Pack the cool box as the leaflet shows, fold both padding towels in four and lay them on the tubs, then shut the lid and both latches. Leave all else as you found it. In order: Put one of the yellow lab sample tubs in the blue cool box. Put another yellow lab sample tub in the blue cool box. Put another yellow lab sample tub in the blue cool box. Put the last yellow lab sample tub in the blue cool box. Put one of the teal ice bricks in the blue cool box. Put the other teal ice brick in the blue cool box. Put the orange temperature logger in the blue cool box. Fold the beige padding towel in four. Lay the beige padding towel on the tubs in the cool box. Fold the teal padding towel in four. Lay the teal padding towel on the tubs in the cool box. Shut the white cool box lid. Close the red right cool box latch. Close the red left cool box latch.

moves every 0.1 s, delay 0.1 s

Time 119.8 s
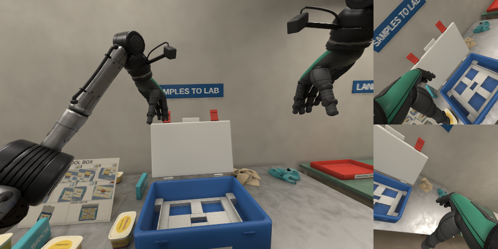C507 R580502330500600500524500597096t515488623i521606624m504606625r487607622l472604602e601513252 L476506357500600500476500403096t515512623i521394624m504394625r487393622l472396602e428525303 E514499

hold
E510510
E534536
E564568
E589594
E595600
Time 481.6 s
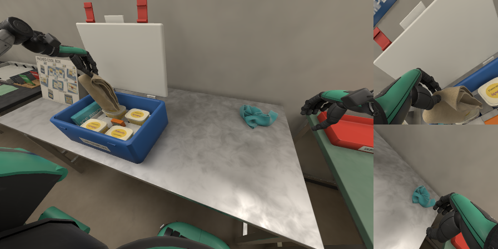C545 R597570324502598517508483598047t515516624i521578625m504577625r488578622l472580609e623550215 L391555391506599516466517407004t513463624i522444626m505443626r487450622l473449609e383533281 E520540

hold
hold
hold
hold
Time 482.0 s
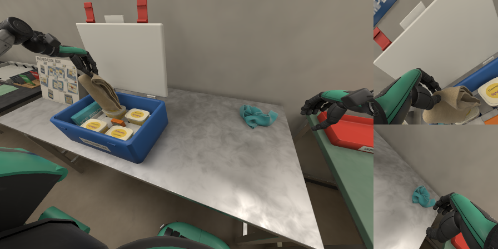C545 R597570324502598517508483598047t515516624i521578625m504577625r488578622l472580609e623550215 L391555391506599516466517407004t513463624i522444626m505443626r487450622l473449609e383533281 E520540

hold
hold
hold
hold
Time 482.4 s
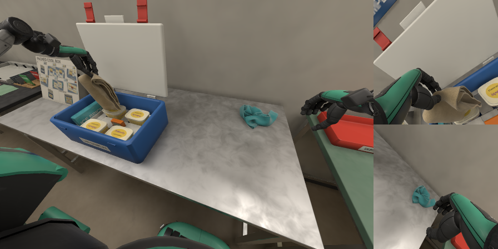C545 R597570324502598517508483598047t515516624i521578625m504577625r488578622l472580609e623550215 L391555391506599516466517407004t513463624i522444626m505443626r487450622l473449609e383532281 E520540

hold
hold
hold
hold
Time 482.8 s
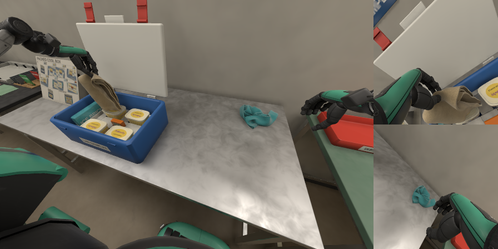C545 R597570324502598517508483598047t515516624i521578625m504577625r488578622l472580609e623550215 L391555391506599516466517407004t513463624i522444626m505443626r487450622l473449609e383532281 E520540

hold
hold
hold
hold
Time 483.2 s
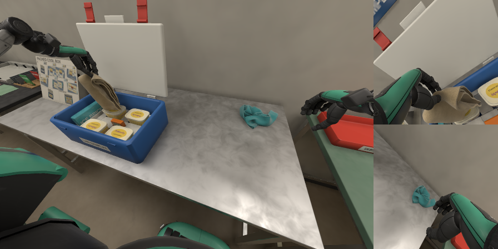C545 R597570324502598517508483598047t515516624i521578625m504577625r488578622l472580609e623550215 L391555391506599516466517407004t513463624i522444626m505443626r487450622l473449609e383532281 E520540

hold
hold
hold
hold
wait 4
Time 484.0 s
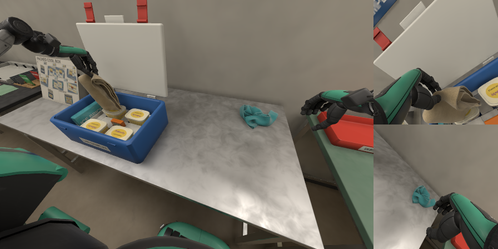C545 R597570324502598517508483598047t515516624i521578625m504577625r488578622l472580609e623550215 L391555391506599516466517407004t513463624i522444626m505443626r487450622l473449609e383533281 E520540

hold
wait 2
L503496497499503500500
L506493495499507500500
L510489491498512501500
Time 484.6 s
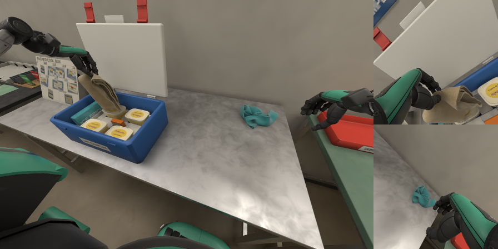C545 R597570324502598517508483598047t515516624i521578625m504577625r488578622l472580609e623550215 L391554391506599515465517408004t513463624i522444626m505443626r487450622l473449609e383533281 E520540

L512486488498516502500
L514484486498518502500
L514485484497518501500
L516487485497517501500
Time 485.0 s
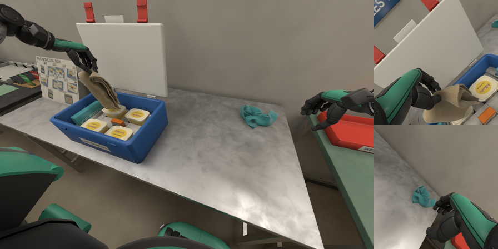C545 R597570324502598517508483598047t515516624i521578625m504577625r488578622l472580609e623550215 L396549386507599512447514417005t514463625i522444626m505444626r487451622l473449609e384533284 E520540

L517489486497517501500
L518492487498518502500
L518494488499518502500
L519495489499518502500t503475490
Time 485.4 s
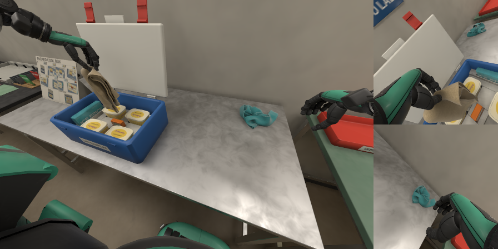C545 R597570324502598517508483598047t515516624i521578625m504577625r488578622l472580609e623550215 L403545380507600507427510432005t515463625i522444626m505444626r487451622l473449609e387533287 E520540

L520495489499518502500r500501500
L521496488499518502500
L522497487499518502500
L522496488499518502500
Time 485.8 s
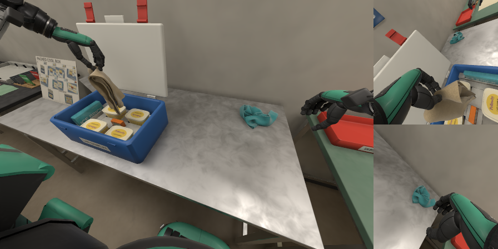C545 R597570324502598517508483598047t515516624i521578625m504577625r488578622l472580609e623550215 L411543376505600505412507453004t516463625i522443626m505444626r487451622l473449609e389533291 E520540

L522496489499517501500
L522497489499517501500
L522498489499518502500e508499509
L523498490499518502500e509497510
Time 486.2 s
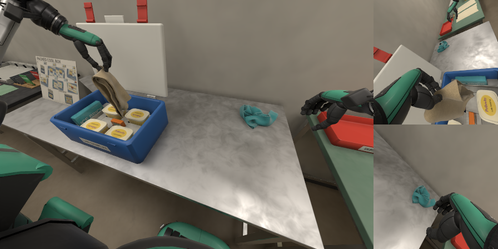C545 R597570324502598517508483598047t515516624i521578625m504577625r488578622l472580609e623550215 L420542371504600502403504476004t516463625i522443626m505445626r487452622l473449609e392534294 E520540

L523498490499518502500
L524498490499518502500
L523499490499517502500
L520499492499514501500
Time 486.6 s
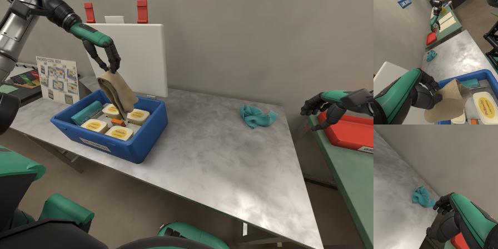C545 R597570324502598517508483598047t515516624i521578625m504577625r488578622l472580609e623550215 L429541367501600501400501501004t517463625i522443626m505445626r487452622l473449609e396533299 E520540

L514500494499510501500m500507497
L507500497
L502500498500502500500
L500499499
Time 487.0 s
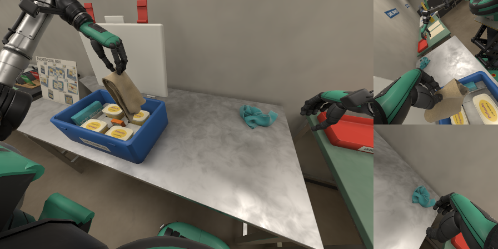C545 R597570324502598517508483598047t515516624i521578625m504577625r488578622l472580609e623550215 L435541364499600500401499516004t518463625i522443626m504445626r487452622l473449609e399534302 E520540

hold
hold
hold
L500500500
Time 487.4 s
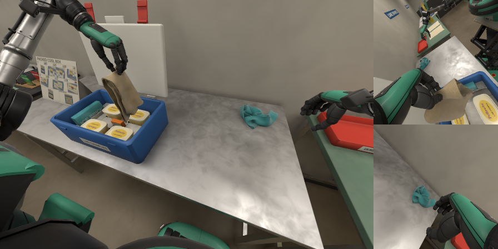C545 R597570324502598517508483598047t515516624i521578625m504577625r488578622l472580609e623550215 L436541364500600500401500517004t518463625i522443626m504445626r487452622l473449609e399534302 E520540

hold
hold
hold
hold
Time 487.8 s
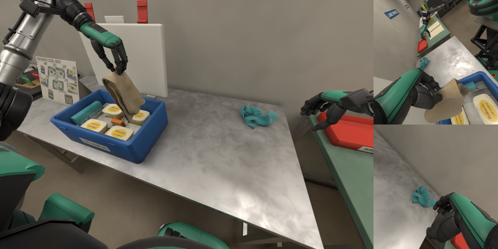C545 R597570324502598517508483598047t515516624i521578625m504577625r488578622l472580609e623550215 L436541364500600500401500517004t518463625i522443626m504445626r487452622l473449609e399534302 E520540

hold
hold
hold
hold
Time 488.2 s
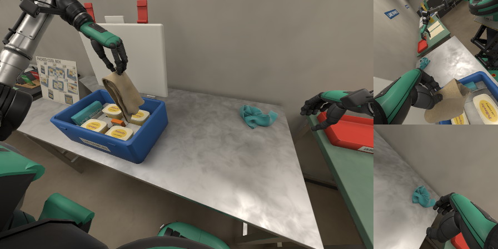C545 R597570324502598517508483598047t515516624i521578625m504577625r488578622l472580609e623550215 L436541364500600500401500517004t518463625i522443626m504445626r487452622l473449609e399534302 E520540

hold
hold
hold
hold
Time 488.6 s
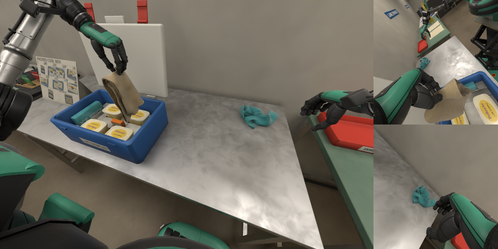C545 R597570324502598517508483598047t515516624i521578625m504577625r488578622l472580609e623550215 L436541364500600500401500517004t518463625i522443626m504445626r487452622l473449609e399534302 E520540

hold
hold
hold
hold
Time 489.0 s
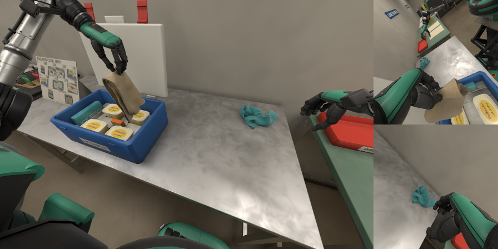C545 R597570324502598517508483598047t515516624i521578625m504577625r488578622l472580609e623550215 L436541364500600500401500517004t518463625i522443626m504445626r487452622l473449609e399534302 E520540

hold
hold
hold
L497500501500497500500
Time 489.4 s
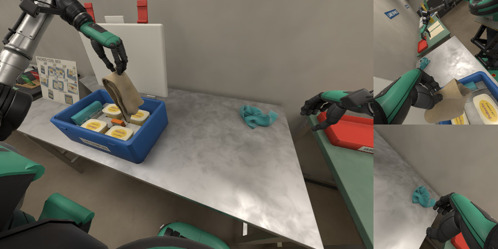C545 R597570324502598517508483598047t515516624i521578625m504577625r488578622l472580609e623550215 L436541364500600500401500517004t518463625i522443626m504445626r487452622l473449609e399534302 E520540

L494500503500494500500
L489500505500490500500
L485499506500487500500
L483499508500486500500
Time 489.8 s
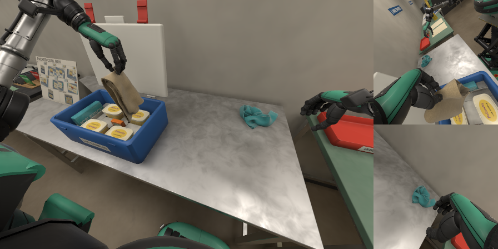C545 R597570324502598517508483598047t515516624i521578625m504577625r488578622l472580609e623550215 L433542365500600500400500509004t518463625i522443626m504445626r487452622l473449609e398534300 E520540

L484500509500486500500
L485500510500485500500
L484500510500485501500i498516494
L483500510500486501500
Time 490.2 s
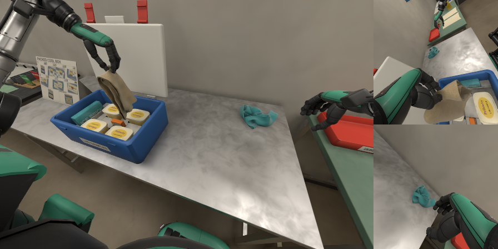C545 R597570324502598517508483598047t515516624i521578625m504577625r488578622l472580609e623550215 L427542369500600499401500488004t517463625i522443626m504445626r487452622l473449609e395533298 E520540

L484501510501486500500
L484501510501485500500
L485500509500485500500l500501500
L485500509500486500500
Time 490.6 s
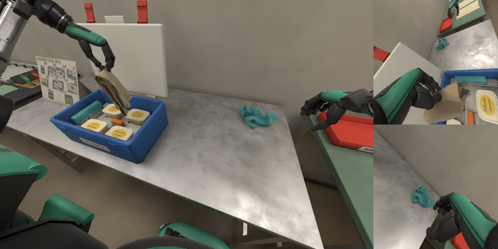C545 R597570324502598517508483598047t515516624i521578625m504577625r488578622l472580609e623550215 L420542373500600500405500468004t515463625i521443626m504445626r487452622l473449609e393533296 E520540

L484501510500486500500
L484502510501485500500
L485501510501485500500
L484502510502486500500
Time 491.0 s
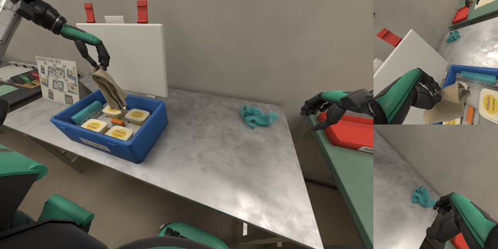C545 R597570324502598517508483598047t515516624i521578625m504577625r488578622l472580609e623550215 L413543377500600499414500449004t514463625i521443626m504445626r487452622l473450609e392533295 E520540

L484502512502486499500
L483504512502486499500
L484504512501485499500
L484505512501485499500m500508496
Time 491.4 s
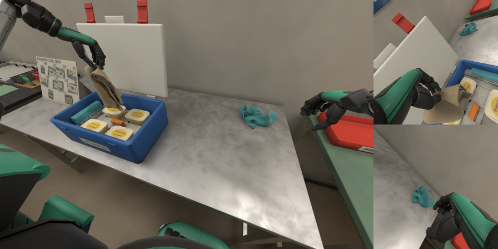C545 R597570324502598517508483598047t515516624i521578625m504577625r488578622l472580609e623550215 L407544382501600502426502433004t513463624i521444626m504444626r487452622l473450609e391533293 E520540

L484505513501486499500
L484506513502486499500
L486506513502485499500
L487506513502485499500
